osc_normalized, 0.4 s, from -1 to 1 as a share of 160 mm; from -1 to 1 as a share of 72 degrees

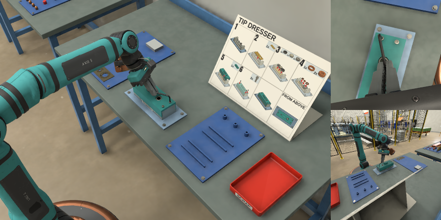R 598 -139 100, 8 -41 -91, -99 -12 -3, 4. Camera -177 -740 1018, 56 40 -72, 52 -85 -7

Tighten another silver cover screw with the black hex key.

[-0.011, -0.001, -0.007, 0.000, 0.003, 0.019, 1.00]
